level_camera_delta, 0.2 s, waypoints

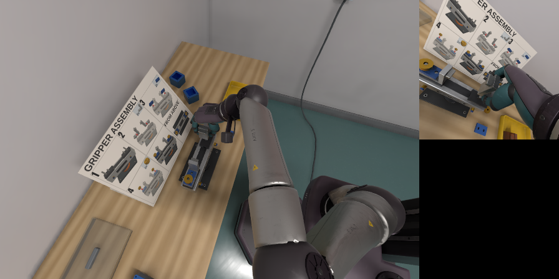R -14 583 321, -4 100 -1, -94 -3 35, 26, tips 15 26 124, 23 66 126, 6 67 125, -10 43 55, -22 41 51. Camera 764, 0 89 45, 100 0 0

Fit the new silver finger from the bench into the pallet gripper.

R501520502500501499485t504537485i497479493m499484493r500499500l500500500
